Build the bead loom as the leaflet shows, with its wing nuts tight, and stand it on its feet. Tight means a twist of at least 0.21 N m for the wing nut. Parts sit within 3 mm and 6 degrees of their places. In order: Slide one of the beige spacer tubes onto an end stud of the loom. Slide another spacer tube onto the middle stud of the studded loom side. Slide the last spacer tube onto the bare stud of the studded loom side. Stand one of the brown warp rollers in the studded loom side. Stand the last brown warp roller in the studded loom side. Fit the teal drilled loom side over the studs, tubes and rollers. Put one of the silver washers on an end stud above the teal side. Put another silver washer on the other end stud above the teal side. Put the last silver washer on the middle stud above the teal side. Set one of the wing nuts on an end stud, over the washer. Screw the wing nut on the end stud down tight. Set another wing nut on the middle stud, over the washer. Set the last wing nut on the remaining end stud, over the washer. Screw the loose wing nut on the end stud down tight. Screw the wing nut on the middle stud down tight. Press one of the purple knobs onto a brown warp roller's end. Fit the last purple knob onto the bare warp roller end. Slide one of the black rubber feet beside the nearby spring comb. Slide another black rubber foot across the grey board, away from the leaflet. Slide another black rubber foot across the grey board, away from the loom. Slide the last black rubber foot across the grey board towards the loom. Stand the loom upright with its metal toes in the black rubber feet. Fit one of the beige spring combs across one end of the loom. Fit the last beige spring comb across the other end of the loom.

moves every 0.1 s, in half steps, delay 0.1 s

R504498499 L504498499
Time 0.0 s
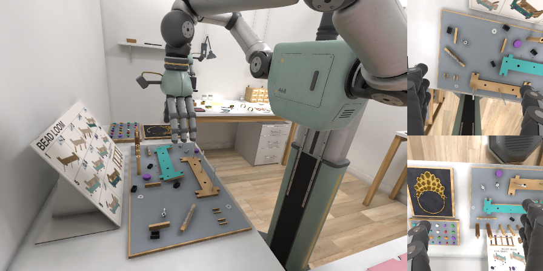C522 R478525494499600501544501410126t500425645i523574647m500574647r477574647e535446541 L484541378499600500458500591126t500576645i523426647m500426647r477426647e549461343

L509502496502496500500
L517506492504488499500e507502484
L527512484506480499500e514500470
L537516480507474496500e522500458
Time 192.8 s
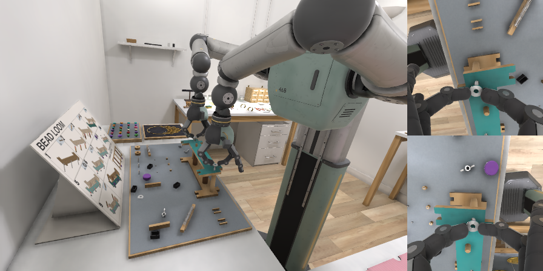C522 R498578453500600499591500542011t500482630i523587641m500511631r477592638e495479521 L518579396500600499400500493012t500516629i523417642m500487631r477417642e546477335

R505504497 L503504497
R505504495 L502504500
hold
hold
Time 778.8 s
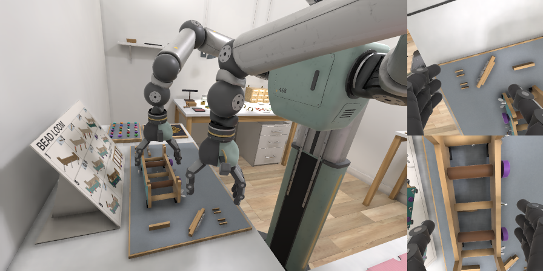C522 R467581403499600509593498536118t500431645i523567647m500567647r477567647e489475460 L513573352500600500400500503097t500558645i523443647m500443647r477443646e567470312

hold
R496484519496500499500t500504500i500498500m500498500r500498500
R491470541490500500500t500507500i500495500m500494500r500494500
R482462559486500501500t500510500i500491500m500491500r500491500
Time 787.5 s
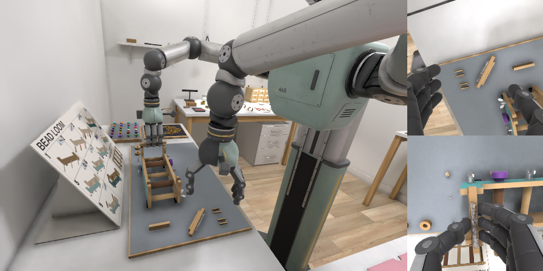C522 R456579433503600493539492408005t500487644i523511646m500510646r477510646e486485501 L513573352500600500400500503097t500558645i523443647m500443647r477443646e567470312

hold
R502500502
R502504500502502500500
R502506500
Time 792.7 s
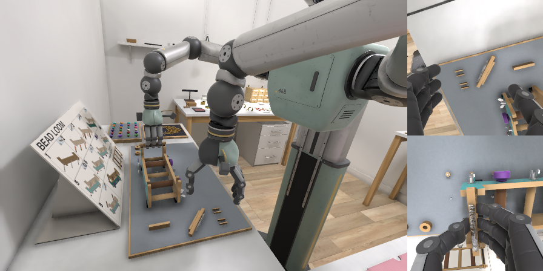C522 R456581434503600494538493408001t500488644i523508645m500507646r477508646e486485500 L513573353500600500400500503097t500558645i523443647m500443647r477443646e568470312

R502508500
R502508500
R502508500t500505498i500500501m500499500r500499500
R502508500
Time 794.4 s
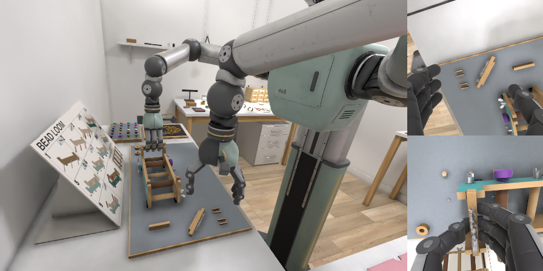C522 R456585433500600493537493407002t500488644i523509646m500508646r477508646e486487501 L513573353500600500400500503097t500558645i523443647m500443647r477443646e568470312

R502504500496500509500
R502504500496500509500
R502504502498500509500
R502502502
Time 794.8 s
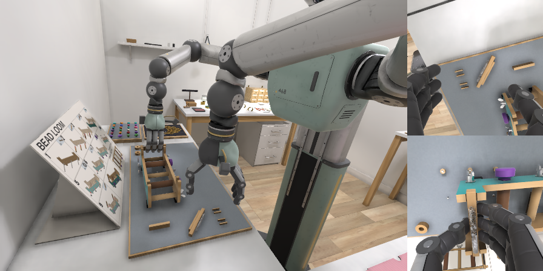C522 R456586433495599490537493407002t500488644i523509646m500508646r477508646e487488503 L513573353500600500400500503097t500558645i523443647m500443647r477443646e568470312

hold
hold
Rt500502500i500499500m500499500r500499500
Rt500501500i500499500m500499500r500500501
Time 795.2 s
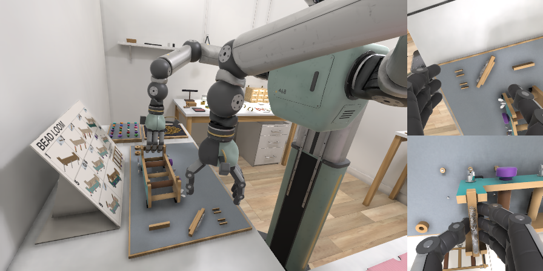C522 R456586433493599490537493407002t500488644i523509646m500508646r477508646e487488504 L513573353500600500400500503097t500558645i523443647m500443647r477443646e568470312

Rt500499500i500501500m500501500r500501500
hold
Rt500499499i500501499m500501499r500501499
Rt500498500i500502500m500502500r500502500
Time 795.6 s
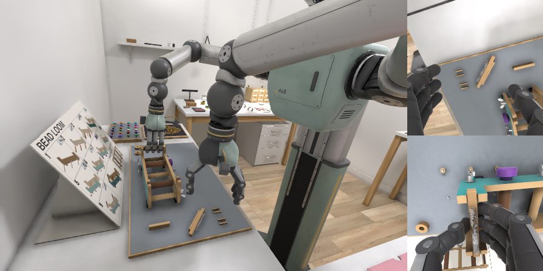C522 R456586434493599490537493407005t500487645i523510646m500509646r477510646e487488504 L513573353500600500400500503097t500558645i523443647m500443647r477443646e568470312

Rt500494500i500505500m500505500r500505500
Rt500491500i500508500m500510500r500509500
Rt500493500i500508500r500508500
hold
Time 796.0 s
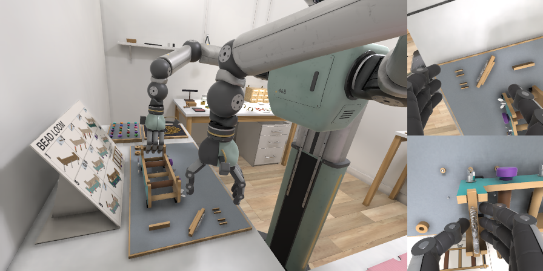C522 R456586433493599490537493407019t500480644i523517646m500517646r477517646e487488504 L513573353500600500400500503097t500558645i523443647m500443647r477443646e568470312

Rm500503501
hold
hold
R502494500
R502486502502500500500
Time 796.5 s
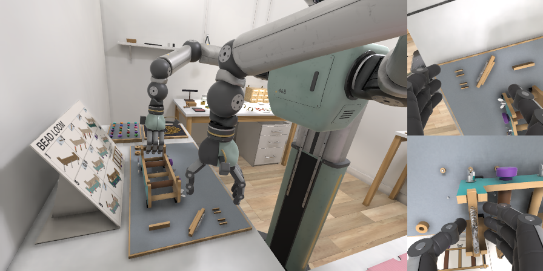C522 R456586433493599490537493407024t500479644i523520646m500520647r477519646e487488504 L513573353500600500400500503097t500558645i523443647m500443647r477443646e568470312

R502476502507500494500
R502468502512502491500
R502464498515502493500e493468450
R503468497513502493500e495468458
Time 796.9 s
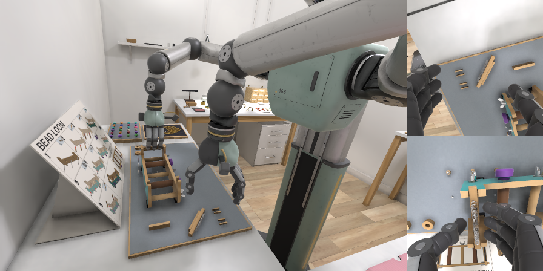C522 R456581434498600496536497407024t500478644i523520646m500520647r477519646e487486501 L513573353500600500400500503097t500558645i523443647m500443647r477443646e568470312

Re497484476
R502496502502500500500
hold
hold
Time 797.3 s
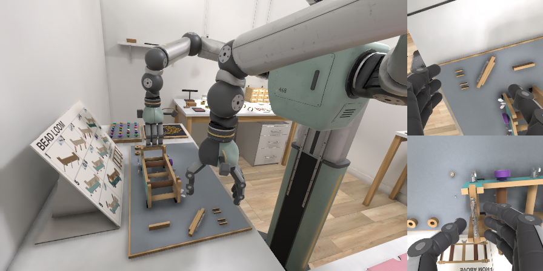C522 R456578434500600501536501407024t500479644i523520646m500520647r477519646e486481496 L513573353500600500400500503097t500558645i523443647m500443647r477443646e567470312

Rt500502501i500498501m500496500r500497501
Rt500504501i500496501m500494500r500496501
Ri500496500r500495500
Rt500505500i500494500m500494500r500494500
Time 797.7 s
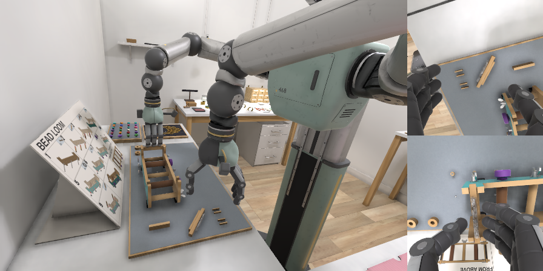C522 R456578434500600501536501407018t500480645i523518647m500517647r477517647e486481496 L513573353500600500400500503097t500558645i523443647m500443647r477443646e567470312

Rt500506500i500494500m500494500r500494500
Rt500506500i500495500m500494500r500494500
Rt500506500i500494500m500494500r500494500
Rt500506500i500494500m500494500r500494500
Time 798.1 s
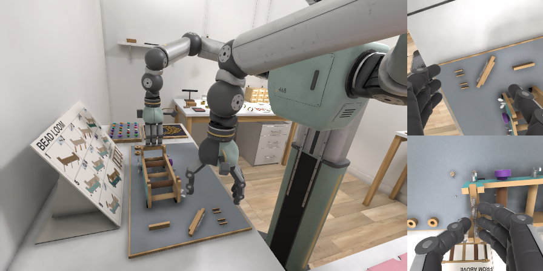C522 R456578434500600501536501407006t500486645i523512647m500510647r477510647e486481496 L513573353500600500400500503097t500558645i523443647m500443647r477443646e567470312

Rt500506500i500494500m500495500r500494500
Rt500506499i500495499
Rt500507497i500496498m500495498r500495498
R502500502t500516492i500492496m500490495r500491496
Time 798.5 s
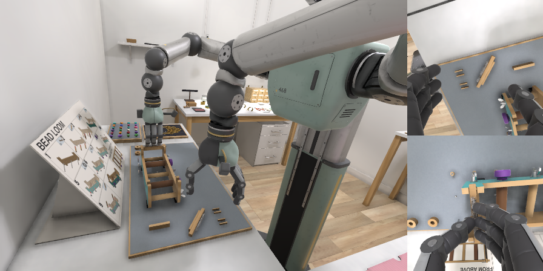C522 R456578434500600501536501407000t500492645i523505646m500506648r477504647e486481496 L513573353500600500400500503097t500558645i523443647m500443647r477443646e567470312

R502502502t500523486i500488494m500484492r500487493
R502504502t500518490i500492497m500487494r500490495
R503504503t500512494i500497499m500488495r500493497
Rt500508496i500503502m500490496r500495498
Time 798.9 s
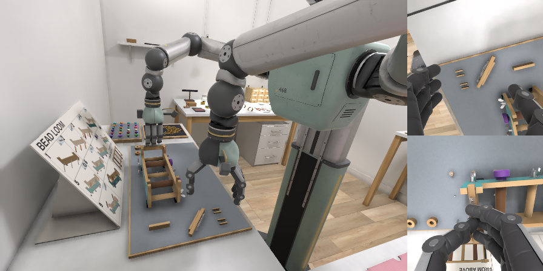C522 R456578433499600500536500407000t500496643i523496642m500507648r477502646e486482496 L513573352500600500400500503097t500558645i523443647m500443647r477443646e567470312

Rt500503498i500506503m500492497r500498499
Rt500502499m500493497
hold
R501504504m500493498
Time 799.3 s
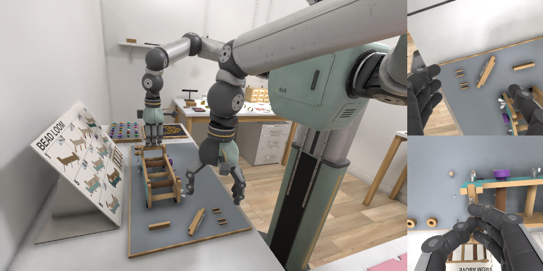C522 R456578433499600500536500407000t500494644i523499644m500507648r477503646e486482496 L513573352500600500400500503097t500558645i523443647m500443647r477443646e567470312

R501508504
R503510505
R503512505t500505498m500493497
R501516506t500506498m500492497r500497499
R501518506t500507497i500502502
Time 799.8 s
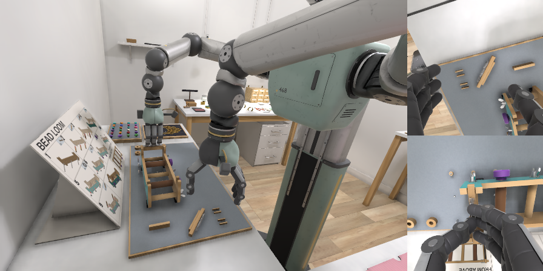C522 R456579433499600500536500407000t500494644i523499643m500507648r477502646e486482496 L513573352500600500400500503097t500558645i523443647m500443647r477443646e567470312

R501522506m500491496r500496499
R501526506t500508496i500502502
Rt500509496
Rt500510496i500503502m500490496r500495499
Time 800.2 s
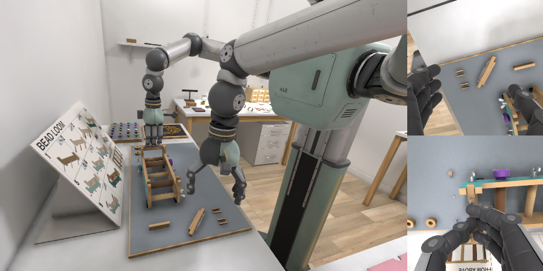C522 R456579433499600500536500407000t500494644i523497643m500507648r477502645e486482496 L514573353500600500400500503097t500558645i523443647m500443647r477443646e567470312

hold
Rt500511494i500502501
Rt500512494m500489495r500494498
R502522508
R502514508t500514493i500501501m500488495r500493498
R502506508
R501498506t500515492i500499500m500490495r500492497
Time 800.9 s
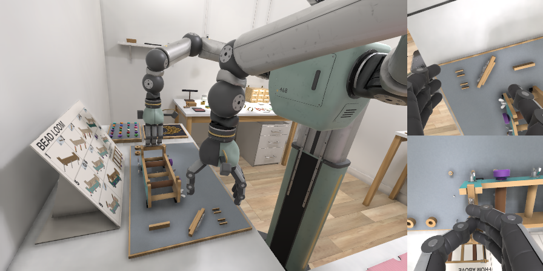C522 R456579433499600500537500407000t500495644i523497643m500504647r477502645e486482496 L513573352500600500400500503097t500558645i523443647m500443647r477443646e567470312

R501496506t500513494i500499500m500490496r500492497
Rt500508497i500502501m500492497r500494498
Rt500503499i500505502m500494498r500496499
Rt500501500m500494498r500497499
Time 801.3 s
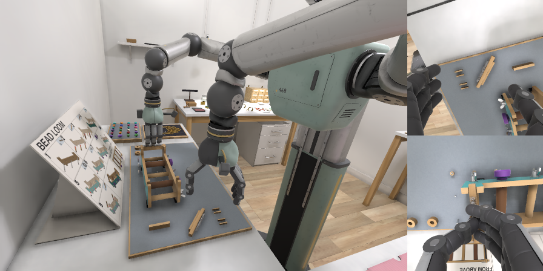C522 R456578434499600500536500407000t500497643i523498643m500506648r477503647e486482496 L513573352500600500400500503097t500558645i523443647m500443647r477443646e567470312

Ri500504502
Rt500500499i500504501m500496497r500499499
Rt500493501i500509502m500503499r500506500
Rt500486501i500514502m500511499r500512500
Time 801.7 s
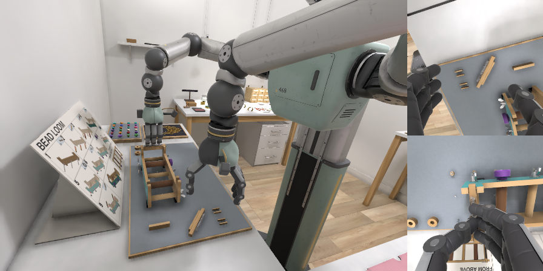C522 R456578434499600500536501407000t500495644i523501645m500506647r477504647e486482496 L513573352500600500400500503097t500558645i523443647m500443647r477443646e567470312

Rt500485501i500517502m500511499r500512500
Ri500517502m500510499r500511500
Rm500506500
Ri500504500
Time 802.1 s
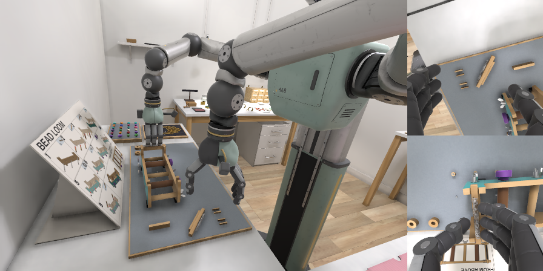C522 R456578434500600501536501407017t500482645i523518646m500517646r477517647e486482496 L513573353500600500400500503097t500558645i523443647m500443647r477443646e567470312

hold
Ri500499500
R504500499
R504504499
R504512499
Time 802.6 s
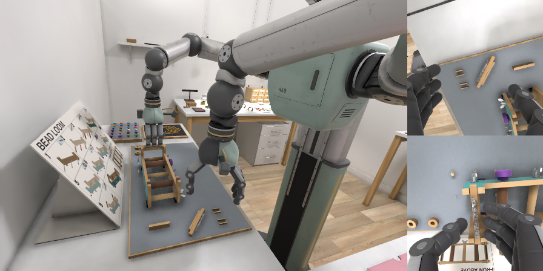C522 R456579434500600501536501407021t500480645i523520646m500519647r477519647e486482496 L513573353500600500400500503097t500558645i523443647m500443647r477443646e567470312

R502518502
R502520502
R502516502
hold
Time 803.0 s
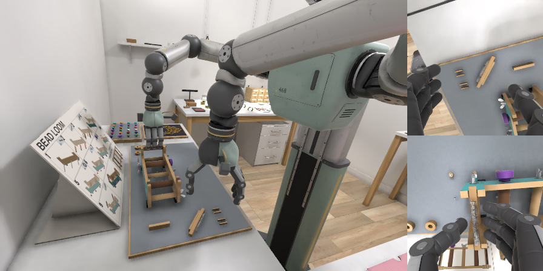C522 R456583434500600501536501407021t500480645i523519646m500519647r477519647e486484496 L513573353500600500400500503097t500558645i523443647m500443647r477443646e567470312

hold
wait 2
Rt500502500i500499500m500498500r500498500
Rt500505500i500496500m500495500r500495500
hold
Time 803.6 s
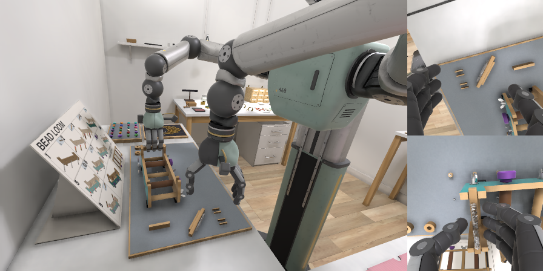C522 R456583434500600501536501407018t500481645i523518646m500517647r477517647e486485496 L513573353500600500400500503097t500558645i523443647m500443647r477443646e567470312

Rt500505500i500496500m500495500r500495500
Rt500505500i500496500m500495500r500495500
Rt500504500i500496500
Ri500496500m500497500r500497500
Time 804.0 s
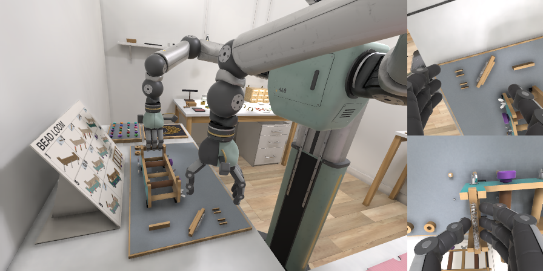C522 R456583434500600501536501407009t500486645i523514646m500513647r477512647e486485496 L513573353500600500400500503097t500558645i523443647m500443647r477443646e567470312

Rt500502499i500501500m500499499r500499499
Rt500506497i500499499m500497498r500497498
Rt500509496i500497499m500495498r500495498
Rt500509496i500496499m500494498
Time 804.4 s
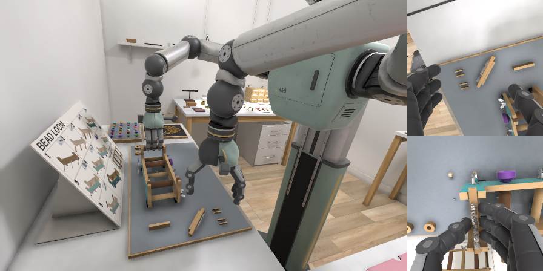C522 R456583434500600501536501407006t500488644i523513646m500512646r477512646e485485496 L513573353500600500400500503097t500558645i523443647m500443647r477443646e567470312

Rr500494498
Rm500494498
Rt500509497
hold
hold
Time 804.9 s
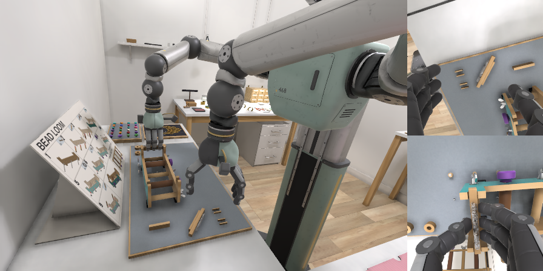C522 R456583434500600501536501407006t500488644i523512646m500511646r477511646e485485496 L513573353500600500400500503097t500558645i523443647m500443647r477443646e567470312

R502496500
R502494500
R502492500
R502492500
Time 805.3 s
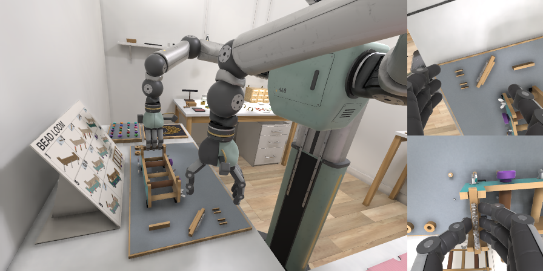C522 R456583434500600501536501407006t500488644i523512646m500512646r477511646e486484496 L513573353500600500400500503097t500558645i523443647m500443647r477443646e567470312

R502492500
R502492500
hold
R502496500
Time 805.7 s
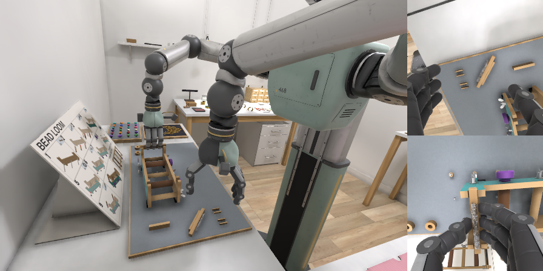C522 R456582434500600501536501407006t500488645i523512646m500512646r477511646e486484496 L513573353500600500400500503097t500558645i523443647m500443647r477443646e567470312

hold
Ri500496498
R502496500
R502494500498500500500
R502492502498498498500
